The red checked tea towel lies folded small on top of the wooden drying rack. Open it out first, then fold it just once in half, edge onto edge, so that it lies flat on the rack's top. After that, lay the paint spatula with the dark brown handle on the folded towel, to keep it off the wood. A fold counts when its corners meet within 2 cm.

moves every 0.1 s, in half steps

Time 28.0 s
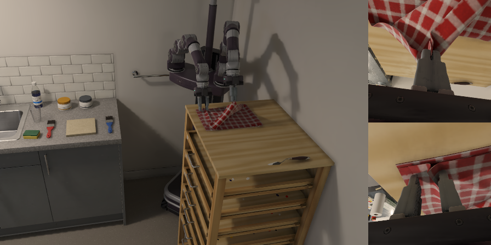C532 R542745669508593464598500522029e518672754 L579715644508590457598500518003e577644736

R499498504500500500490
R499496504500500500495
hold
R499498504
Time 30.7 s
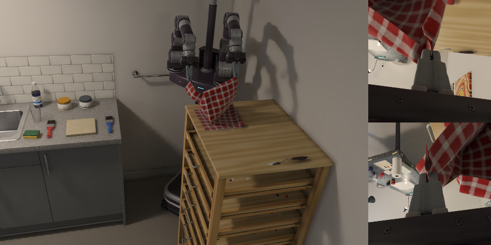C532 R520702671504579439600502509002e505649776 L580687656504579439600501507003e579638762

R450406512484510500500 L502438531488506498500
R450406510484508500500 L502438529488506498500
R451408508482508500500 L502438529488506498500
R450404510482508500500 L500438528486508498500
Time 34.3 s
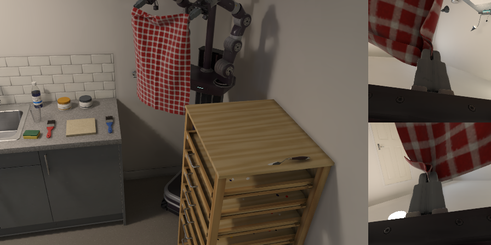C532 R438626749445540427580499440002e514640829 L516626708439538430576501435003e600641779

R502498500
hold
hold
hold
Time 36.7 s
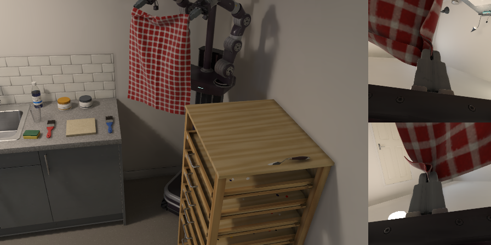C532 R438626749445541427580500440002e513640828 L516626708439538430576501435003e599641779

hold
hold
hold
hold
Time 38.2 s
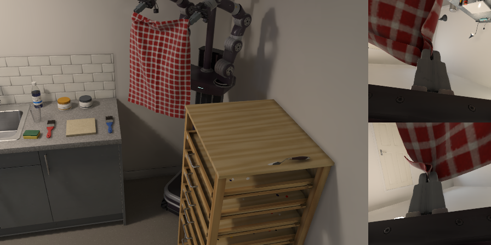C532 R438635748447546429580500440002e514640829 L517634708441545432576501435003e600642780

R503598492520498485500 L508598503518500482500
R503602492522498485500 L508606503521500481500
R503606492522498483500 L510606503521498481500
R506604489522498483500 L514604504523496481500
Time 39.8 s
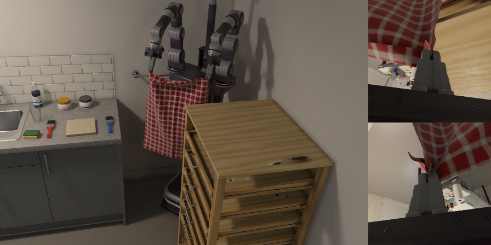C532 R463714723487592463595501469002e495638807 L550714707485592463593501464003e591641787

R566556456509480495500 L574558506523474491500
R570550457506480497500 L576552508521474493500
R573546455504478499500 L578550508521472493500
R575546455504478499500 L582550509519470494500
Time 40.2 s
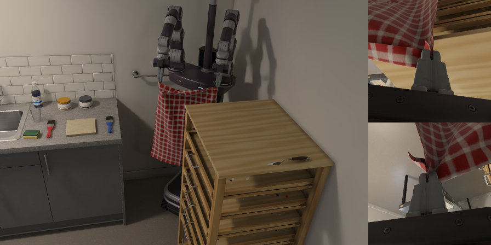C532 R477724715492594467598502481002e495641795 L564724708494597475598502481003e584639783

R577548454504478497500 L582550509515470496500
R579550454504476497500 L582548507510470497500
R578546456504476499500 L582546507506470497500
R582536458500478498500 L586538507503470496500
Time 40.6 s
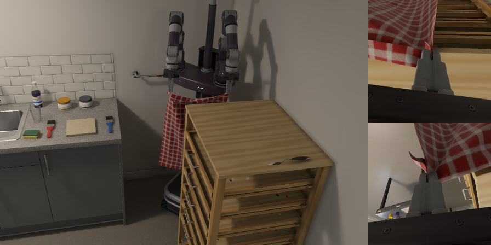C532 R496736704499596471600501500002e497646782 L583737710499599484600502506003e579638776

R588524461499480496500 L590524506497472496500
R595506468494482497500 L596506507491472495500
R598490473490484497500 L598492505487472492500
R598482479488484496500 L598482505483474490500
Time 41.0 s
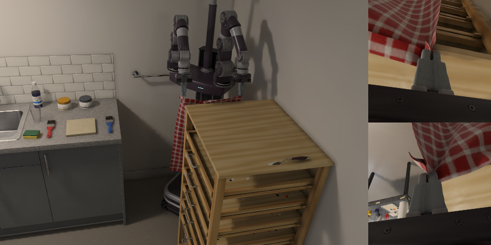C532 R516738697504595468599500513002e504649776 L603738711504597477597502526003e577638772

R600478479488484496500 L598478503483476490500
R598476473486486496500 L597478499485476490500
R594478464484486496500 L592480488489478492500
R578482442479488493500 L578484462489486492500
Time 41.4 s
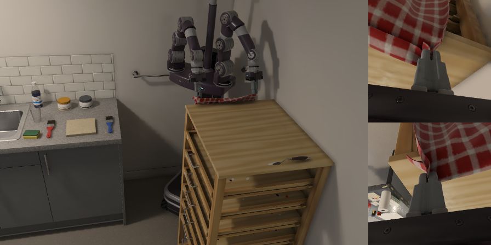C532 R537734691509591459597501523002e512651774 L623734709513594469591501541003e577638769

R561488419471492492500 L563488434487492492500
R541492403465498491500 L544490411487498492500
R528492399463500489500 L527492401487504492500
R519492400463500489500 L520494398485506492500
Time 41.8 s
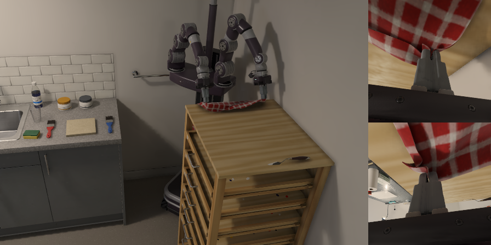C532 R546734670515579440597500524002e516659766 L632734690517591461591501541003e587639758

R515492401463500491500 L517494399485506492500
R514494407465500491500 L517494405485506492500
R515494417471500492500 L516496413487506494500
R514494425475500493500 L514496423489504494500
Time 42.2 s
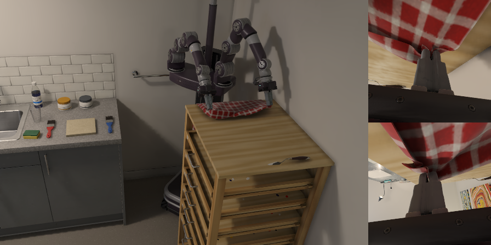C532 R550734651519564425597500524002e519669757 L637734671519586454593500538003e593642746

R512494427476500495500 L514496425488504496500
R509494431476500495500 L511494429488504496500
R509494433478500495500 L511496431488504496500
R509494431478500495500 L511496429489504494500
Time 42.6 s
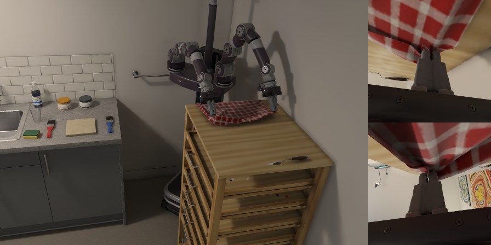C532 R554735636521552417597500525002e521682749 L640734656520583448593500536003e598646736

R509494429480502495500 L511496431489502494500
R507494432480502495500 L511496435488502496500
R505492444482500496500 L509496445490502497500
R502492470488500496500 L504494468
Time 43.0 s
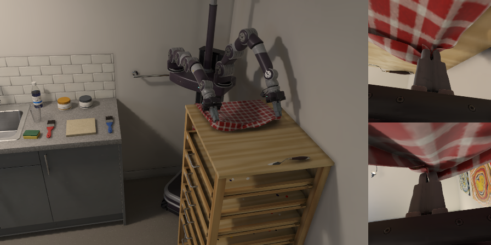C532 R557735624522543412597500524002e523704741 L643735644521579443594500535003e601651728

L499492490
hold
hold
hold
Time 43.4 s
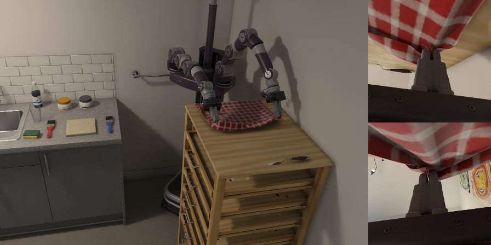C532 R557734622522541411597500524002e523710740 L643734643521579442594500535003e601652728

hold
hold
hold
hold
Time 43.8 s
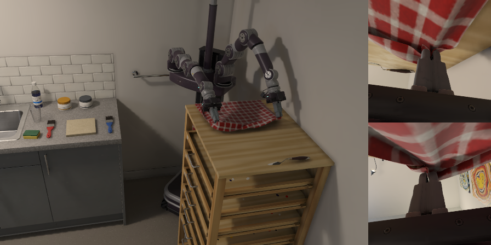C532 R557735622522541411597500524002e523710740 L643735642521579442594500535003e601652728

L499496506
hold
hold
hold
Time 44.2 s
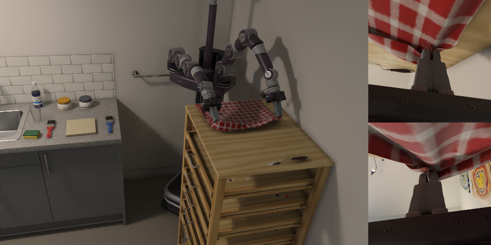C532 R557734622522541411597500524002e523710740 L643734643521579442594500535003e601652728

hold
hold
hold
L499496504
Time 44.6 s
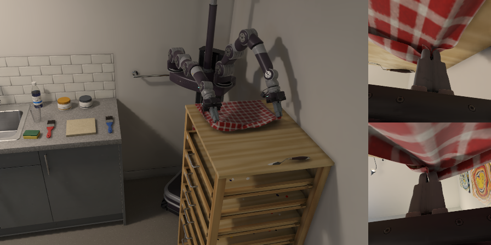C532 R557734622522541411597500524002e523710740 L643735643521579442594500535003e601652728

hold
hold
hold
hold
hold
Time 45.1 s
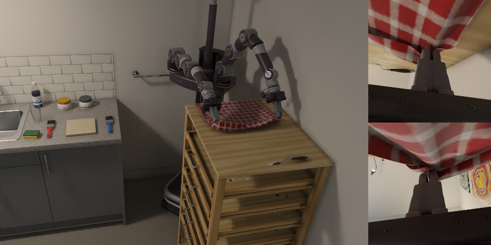C532 R557734622522541411597500524002e523710740 L643734643521579442594500535003e601652728

hold
hold
hold
hold
hold
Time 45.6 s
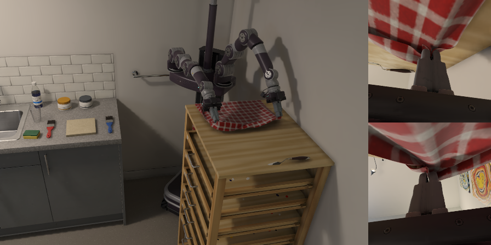C532 R557734622522541411597500524002e523710740 L643734643521579442594500535003e601652728

hold
hold
hold
hold
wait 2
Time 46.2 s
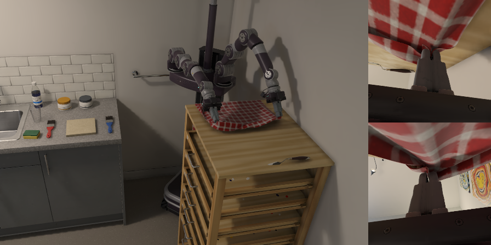C532 R557734622522541411597500524002e523710740 L643734643521579442594500535003e601652728

R497496508500500500540 L499498504500500500540
R497496508500500500540 L499498504500500500540
R497498506500500500530 L499496504500500500527
L497496504
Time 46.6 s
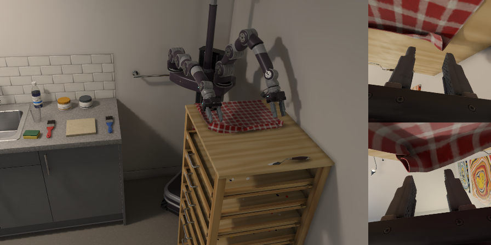C532 R556734622522541411597500524047e523711740 L643734643521579442594500535043e601652728

R499498508
hold
hold
hold
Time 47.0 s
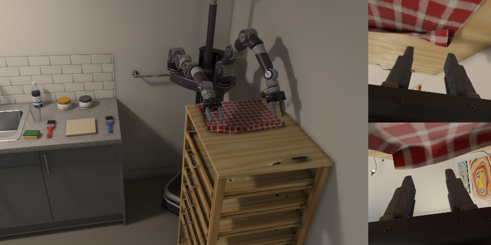C532 R557734622522541411597500524047e523711740 L643734642521579442594500535048e601652728

hold
hold
L499498506
hold
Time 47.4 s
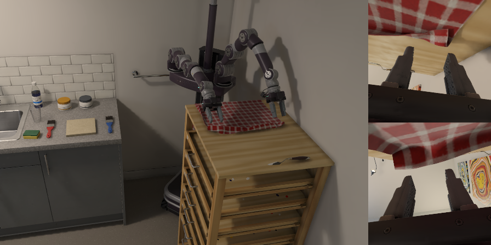C532 R557734622522541411597500524047e523711740 L643734643521579442594500535048e601652728

L499496506
hold
hold
hold
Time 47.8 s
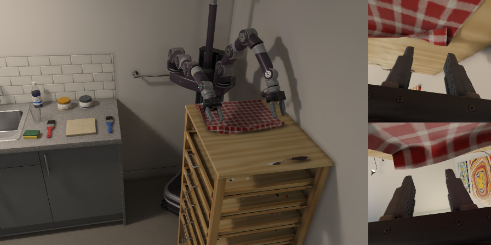C532 R557734622522541411597500524047e523711740 L643734643521579442594500535048e601651728

hold
hold
hold
hold
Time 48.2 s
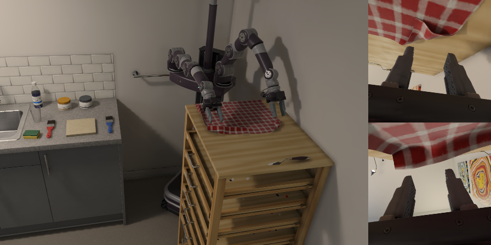C532 R557734622522541411597500524047e523711740 L643734643521579442594500535048e601652728

hold
R494476515506500501500 L498476512502500502500
R489454525512500504500 L497456520506500503500
R482438546520498505500 L486442528510502503500
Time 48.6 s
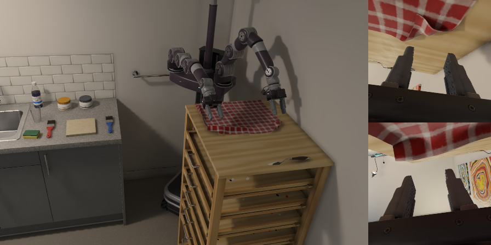C532 R556730623521545413597500524047e522704741 L643730644520580444594500535048e600650730

R477440568526498505500 L473440533512502504504
R472452587527500506500 L456454528512502504500
R470474601527500506503 L443472521510504503505
R472488605527500508500 L437486518510506503500
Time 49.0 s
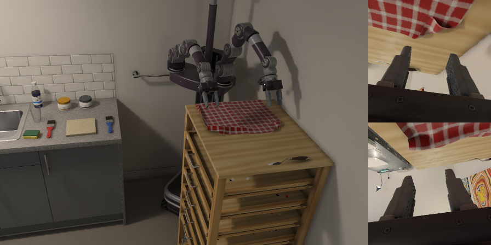C532 R550721640520560423597500525050e519676751 L634721649518585450595500533055e595645736

R472492605527500508500 L433492517510506503503
R474492604526500505500 L433492517510506503500
R474492605527500506500 L431492517510506503503
R472490605527500508500 L431490519510506503500
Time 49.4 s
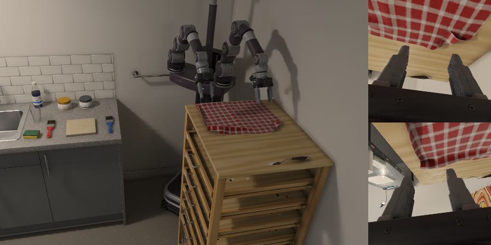C532 R544719662517574435597500524050e515659764 L620719652514588455596499529061e589643739

R472490607527500508504 L431490519510508503503
R472490607527500506500 L431490519509508505500
R474490604526500505500 L433490517507506505500
R476490592524500505500 L439492516508506503500
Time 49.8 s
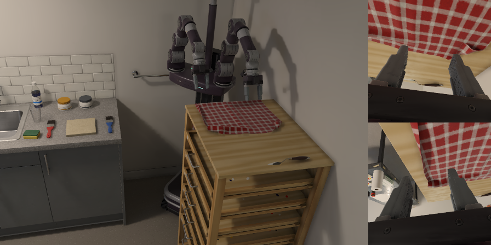C532 R538717684513585449597500524054e511649778 L606717656510591460597500524064e585642742

R480492574520500505500 L452494514508504503500
R488496543512500504500 L473494506504502503500
R498498516 L490496503500502502503
hold
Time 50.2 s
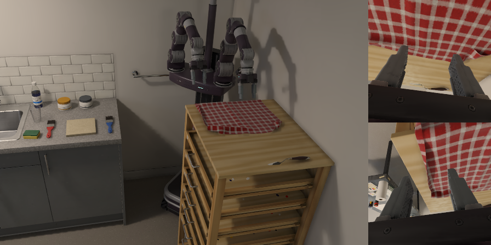C532 R535716694511589456597500524054e509646783 L599717657508593463597500522065e583641743

hold
L499498504500500500500
R497498506
hold
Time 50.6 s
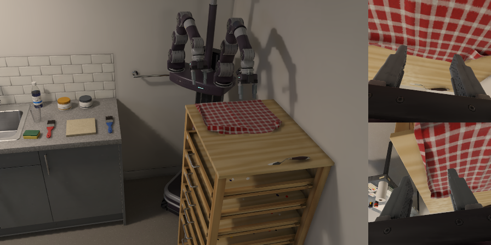C532 R535716694511589457597500524054e509646783 L599717657508593463598500522067e583641743

hold
hold
hold
hold
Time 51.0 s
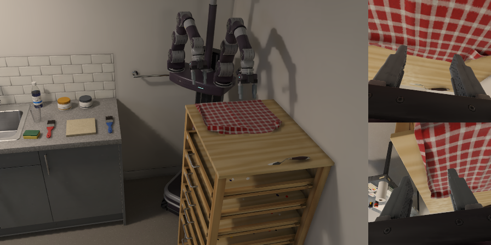C532 R535716694511589457597500524054e509646783 L599717657508593463598500522067e583641743

R499498506
R499496508
hold
hold
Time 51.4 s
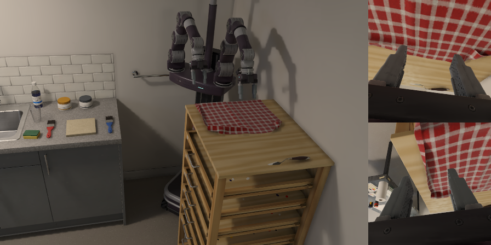C532 R535716694511589457597500524054e509646783 L599717657508593463598500522067e583641743

hold
L499512480502500500497
L500526454504502501500
L501538434504502501497
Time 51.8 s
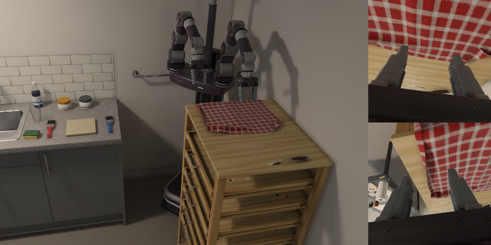C532 R535715694511589457597500524054e509646783 L600720650507593465598500521061e584643737

L500546421504502501494
L499548415504502501500
L499548417502502500497
L500546427502502500500
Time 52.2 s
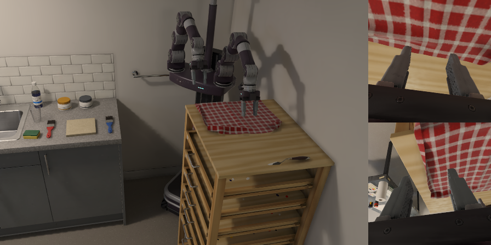C532 R535716694511589457597500524054e509646783 L600731632507595469598500520055e586655718

L500546437502502500500
L500542456
L499540474
L498538488
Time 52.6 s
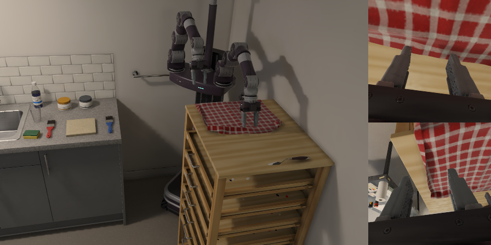C532 R535716694511589457597500524054e509645784 L600741623506595470598500519055e587665706

L497534496
L498520500
L500504502
hold
hold
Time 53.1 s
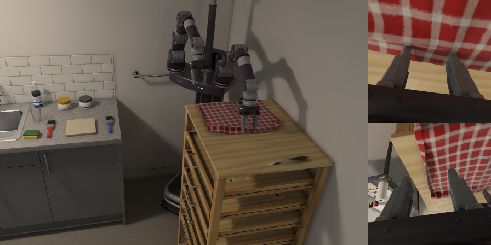C532 R535716694511589457597500524054e509645784 L600745622506595470598500519055e587668705

L499498504
hold
L500500502
L500502502
L500502502
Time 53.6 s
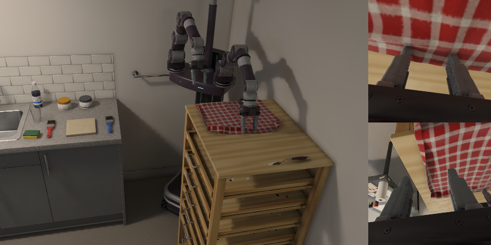C532 R535716694511589457597500524054e509645784 L600746622506595470598500519055e587668704

L500502502
L499500504500500500460
L499500504500500500490
L500500502500500500490
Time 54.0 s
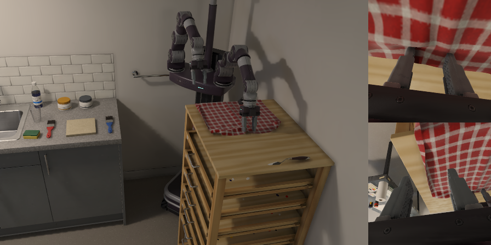C532 R535716694511589457597500524054e509645784 L600746622506595470598500519045e588668704

L500502502500500500490
L500502502500500500490
L499502504500500500490
L497502504500500500490
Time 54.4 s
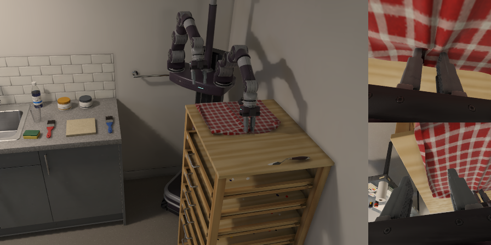C532 R535716694511589457597500524054e509646783 L600746621506595470598500519023e588669704

L497502504500500500490
L499502504500500500490
L500502502500500500492
L500502502500500500493
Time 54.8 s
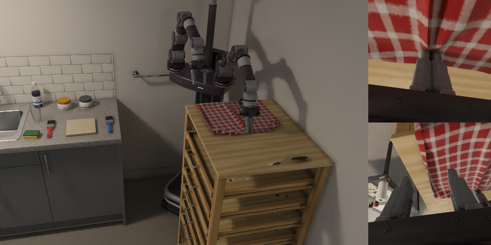C532 R535716694511589457597500524054e509646783 L600746621506595470598500519004e588669704

hold
hold
hold
hold
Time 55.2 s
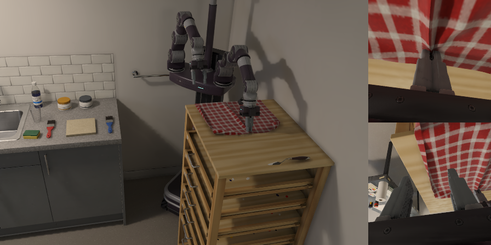C532 R535716694511589457597500524054e509646783 L600746621506595470598500519004e588669704

hold
hold
hold
hold
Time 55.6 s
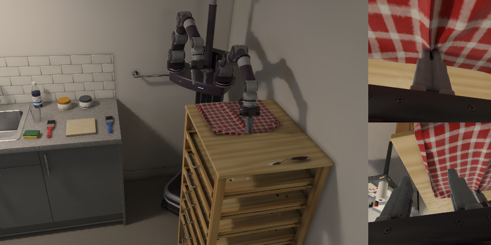C532 R535716694511589457597500524054e509646783 L600746621506595470598500519004e588669704

hold
hold
hold
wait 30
L505490493494502499500
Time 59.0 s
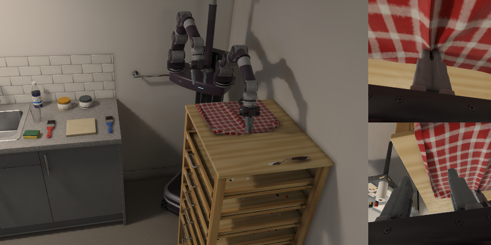C532 R535716694511589457597500524054e509646783 L600746621506595470598500519004e588669704

L509478479486502498500
L513478459480500495495
L517486446478500495500
L518492440476502495500
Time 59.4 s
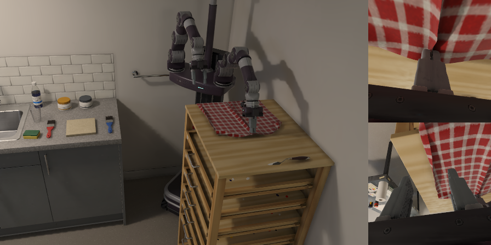C532 R535716694511589457597500524054e509646783 L603743613508591458598500519002e588670703

L516494438476502497500
L519496436476500497500
L519496436476500495500
L518494438476502495500
